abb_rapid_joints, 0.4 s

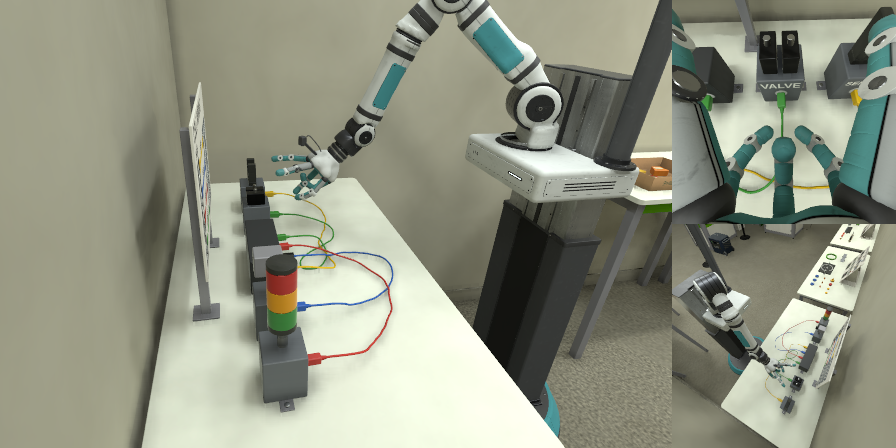R joints 22 39 118 -34 -25 161, 654 -171 114, 71 -3 -70, -59 -57 -57, 96, tips 0 -125 122, 111 -36 130, 13 18 147, 12 -17 93, -21 -7 147. Torso joints 795. Base. Camera 838 958 597, -23 -86 -46, -97 24 5
MoveAbsJ [21.5,39.3,118.0,-33.7,-24.8,161.2], vmax, fine, tool0;
g_MoveTo 96.3;
Set_thumb [0.0,-125.3,122.1];
Set_index [111.5,-36.5,129.7];
Set_middle [12.9,18.1,146.8];
Set_ring [12.1,-17.1,93.0];
Set_little [-21.0,-6.6,146.7];
Set_torso [795.0];
Set_base [0.0,0.0,0.0];

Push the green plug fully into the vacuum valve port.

MoveAbsJ [21.6,37.0,120.1,-33.4,-24.4,161.3], vmax, fine, tool0;
g_MoveTo 96.6;
Set_index [111.7,-36.6,129.5];
Set_middle [13.0,18.2,146.8];
Set_ring [11.8,-16.6,93.5];
Set_little [-21.2,-6.7,146.7];
Set_base [0.2,0.0,0.0];
